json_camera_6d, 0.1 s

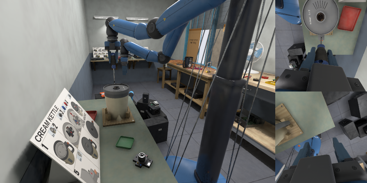R -102 -154 1174, 0 94 34, 3 -34 94, 65. L -158 -198 949, -1 94 34, -100 1 -6, 33. Base. Camera 507, 1 -94 -35
{"right": {"position": [-0.102, -0.154, 1.174], "rotation": [-1.000, -0.012, 0.026, 0.029, -0.343, 0.939], "gripper": 0.065}, "left": {"position": [-0.158, -0.198, 0.949], "rotation": [0.061, 0.336, -0.940, -0.998, 0.011, -0.060], "gripper": 0.033}, "base": [0.000, 0.000, 0.000]}

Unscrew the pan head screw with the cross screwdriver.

{"right": {"position": [-0.102, -0.154, 1.174], "rotation": [-1.000, -0.012, 0.026, 0.029, -0.343, 0.939], "gripper": 0.065}, "left": {"position": [-0.158, -0.201, 0.949], "rotation": [0.061, 0.337, -0.939, -0.998, 0.011, -0.061], "gripper": 0.000}, "base": [0.000, 0.000, 0.000]}
